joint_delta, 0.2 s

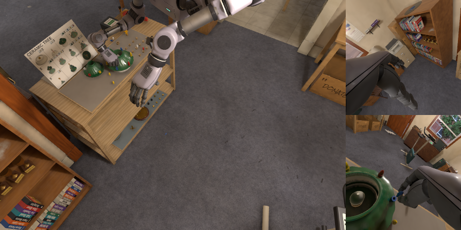R joints -3 16 98 53 -101 -97, 325 -267 976, 0 0 -100, -25 97 0, 0, tips 14 36 124, 21 56 126, 5 45 63, -12 43 56, -28 39 51. L joints -5 128 127 86 -36 55, 488 386 1466, 0 0 -100, -100 0 0, 96, tips 15 12 123, 26 -105 124, 5 -106 125, -16 -106 122, -40 -102 103. Torso joints 802. Base. Camera 743 860 2172, -32 -39 -86, -75 66 -2

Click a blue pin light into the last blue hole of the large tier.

R503497480494509486500t505514495i499485494l500501500
